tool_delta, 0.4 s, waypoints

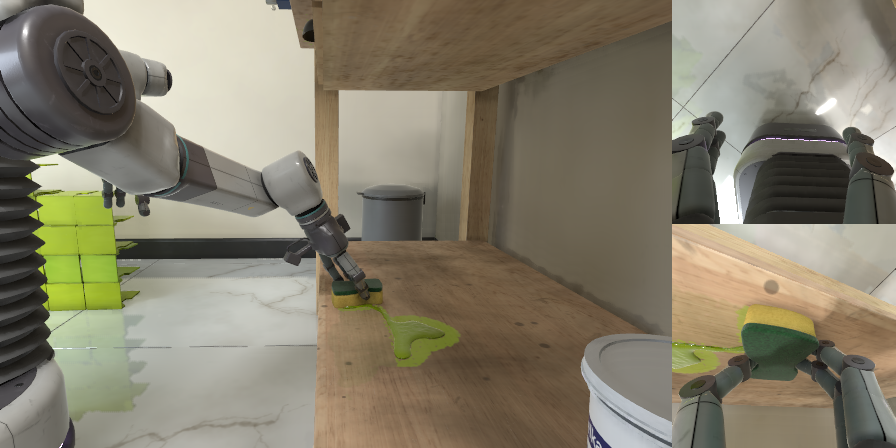R 34 250 709, 45 87 21, -42 0 91, 40, tips 0 -35 146, 12 24 147, -12 19 147. L -389 100 735, 0 100 0, 73 0 -68, 126, tips 0 75 145, 12 -74 147, -12 -74 147. Camera 278, 0 18 98, 100 0 0

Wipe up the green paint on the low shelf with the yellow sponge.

R512439496492500485487t500505499i500496499m500498499 L500500500500500500500
